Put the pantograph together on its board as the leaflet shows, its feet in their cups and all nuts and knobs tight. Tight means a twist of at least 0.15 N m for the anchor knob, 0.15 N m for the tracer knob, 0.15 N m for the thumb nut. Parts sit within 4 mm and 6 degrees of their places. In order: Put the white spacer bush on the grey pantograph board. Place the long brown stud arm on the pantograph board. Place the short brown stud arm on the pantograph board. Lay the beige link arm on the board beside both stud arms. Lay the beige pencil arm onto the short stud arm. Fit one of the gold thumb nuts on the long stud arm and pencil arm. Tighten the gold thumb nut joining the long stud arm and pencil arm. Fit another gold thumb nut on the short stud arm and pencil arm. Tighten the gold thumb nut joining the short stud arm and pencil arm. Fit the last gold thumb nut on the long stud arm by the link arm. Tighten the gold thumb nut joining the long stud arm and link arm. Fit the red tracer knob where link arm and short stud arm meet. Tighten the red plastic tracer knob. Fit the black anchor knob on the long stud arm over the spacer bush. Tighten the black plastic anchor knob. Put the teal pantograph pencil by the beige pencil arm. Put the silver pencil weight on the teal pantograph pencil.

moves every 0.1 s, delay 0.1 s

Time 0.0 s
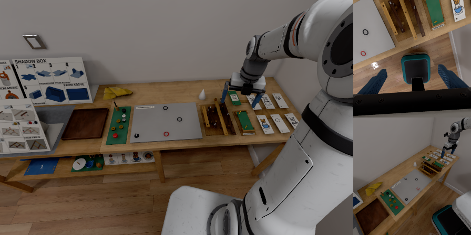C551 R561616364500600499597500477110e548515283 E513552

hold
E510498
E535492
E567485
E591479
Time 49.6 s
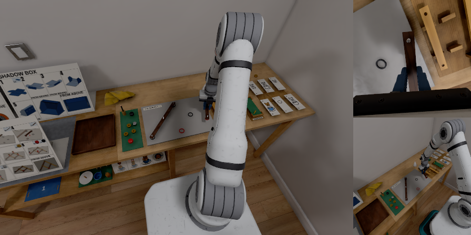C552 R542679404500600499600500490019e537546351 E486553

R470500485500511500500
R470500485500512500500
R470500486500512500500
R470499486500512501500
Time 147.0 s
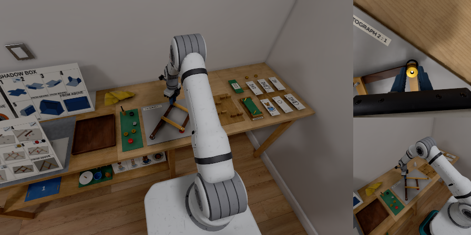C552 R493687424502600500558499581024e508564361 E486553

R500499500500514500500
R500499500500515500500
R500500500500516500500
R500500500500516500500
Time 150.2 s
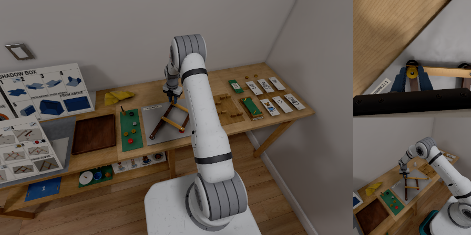C552 R492687426501600499586499449025e508564362 E486553

R500499500500541500500
R500500499500541500500
R500500499500541500500
R500500499500541500500
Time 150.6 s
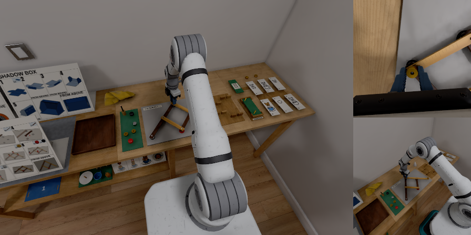C552 R493687426500600499542499409024e508564361 E486553

R501500500500542500500
R501500500500541500500
R500499499500541500500
R500499499500541500500
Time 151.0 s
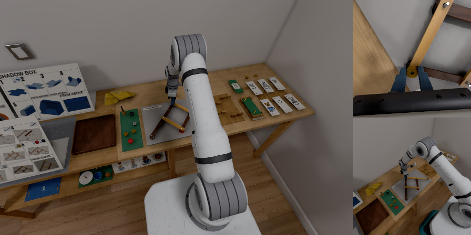C552 R494687427499600500483499402024e508564362 E486553

R500500499500541499500
R500500499500535500500
R499500500500520500500
R500500500
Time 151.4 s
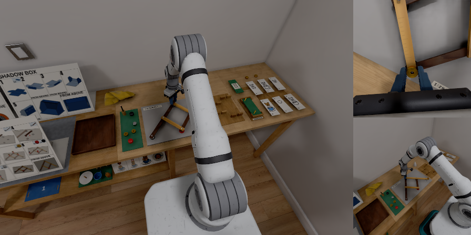C552 R494687426500600500432500426024e508564361 E486553

hold
hold
R500500500500500500515
R500500500500500500514
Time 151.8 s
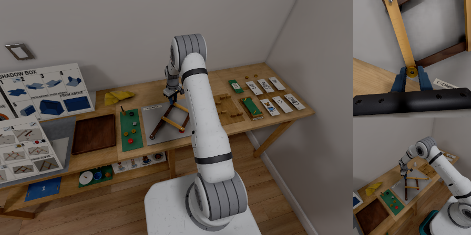C552 R494687426500600500428500431024e508564361 E486553

hold
hold
hold
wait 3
R500499500500491500500
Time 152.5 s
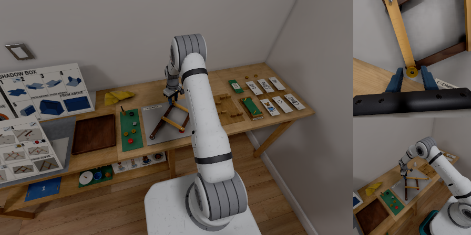C552 R494687426500600500428500431038e508564361 E486553

R500499500500468500500
R499500500500448500500
R499500499500440500500
R500500499499439500500
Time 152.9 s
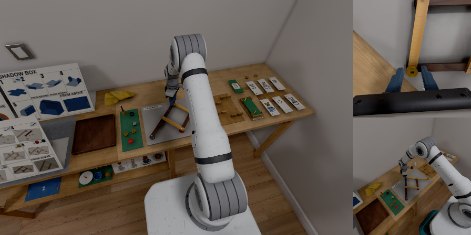C552 R493687426500600500473500404038e508564361 E486553

R501499500499439500500
R500500500500439500500
R500500500500440500500
R500500500499440500500
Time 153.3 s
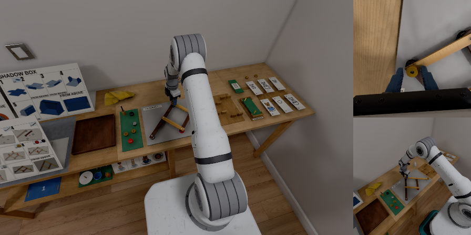C552 R493687426501600499559499419038e508564361 E486553

R500499501499439500500
R500500500499439500500
R499500500500439500500
R500500499500439501500
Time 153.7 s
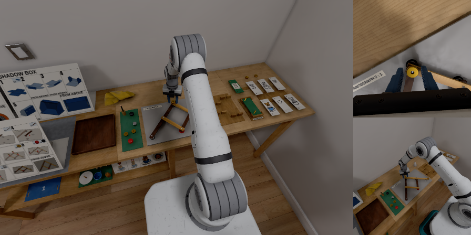C552 R492687425501600499600499495038e508564361 E486553

R500499500499439500500
R501499500500449500500
R500500500500472500500
R500500500500491500500
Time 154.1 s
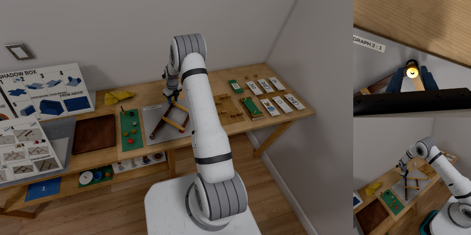C552 R493687424501600500574499567038e508564361 E486553

hold
hold
hold
R500500499500500500494
hold
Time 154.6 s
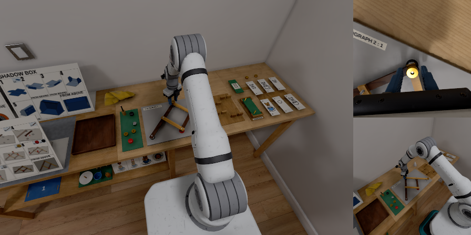C552 R493687425501600500572499570038e508564361 E486553

R500499500
R500499500500501500494
hold
R500500500500500500494
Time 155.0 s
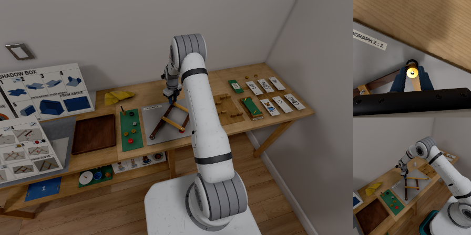C552 R493687424501600500572499569026e508564361 E486553

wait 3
R501500500500500500494
hold
hold
R500500499500501500500
R500500499500513500500
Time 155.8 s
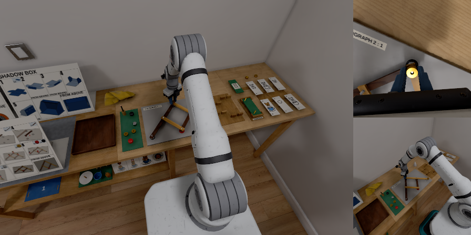C552 R493687425501600500572499569024e508564361 E486553

R500500499500529500500
R500500500500538500500
R500500500500532500500
R500500500500521500500
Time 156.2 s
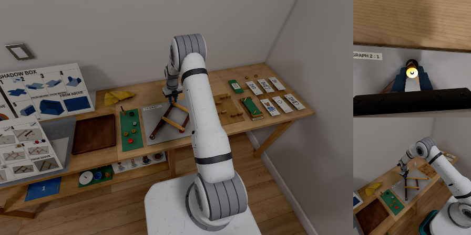C552 R493687425501600499594499535024e508564361 E486553

R500500500500515500500
R500500500500514500500
R500500500500514500500
R500500500500514500500
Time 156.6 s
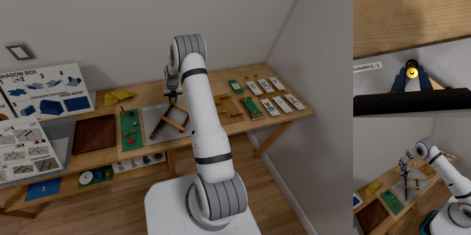C552 R493687425501600499599499513024e508564361 E486553

R500500500500513500500
R500500499500513500500
R500499499500514500500
R500499500500523500500
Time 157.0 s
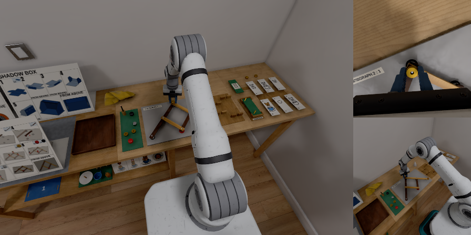C552 R492687425501600499600499493024e508564361 E486553

R500500500501533500500
R500500500500497500500
hold
hold
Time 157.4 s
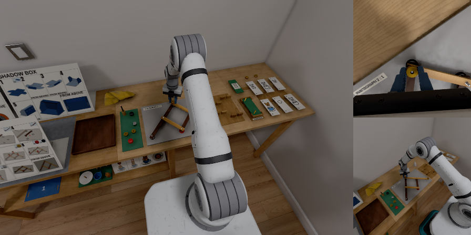C552 R492687425501600499598499482024e508564361 E486553

hold
hold
R500500500500500500514
hold
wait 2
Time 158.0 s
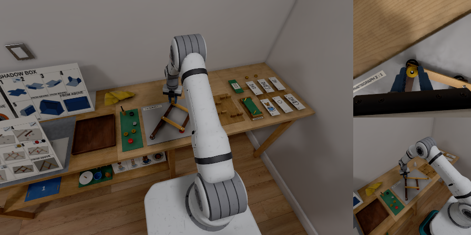C552 R492687425501600499598499483029e508564362 E486553

hold
hold
R500499500500491500500
R500499499500470500500
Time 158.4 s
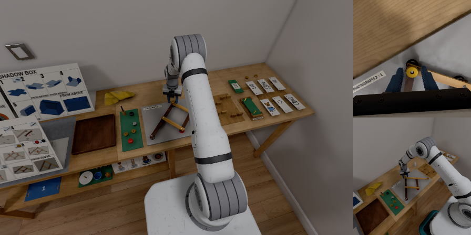C552 R492687425501600499599499484038e508564361 E486553

R500500499500452500500
R500500500500445500500
R500500500499443500500
R500500500499452500500
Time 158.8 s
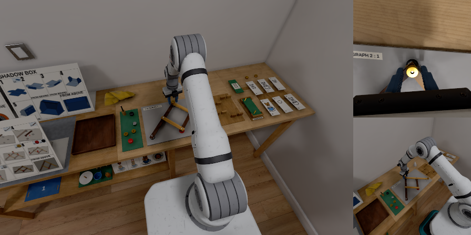C552 R493687425501600499586499551038e508564361 E486553

R500500500500473500500
hold
hold
hold
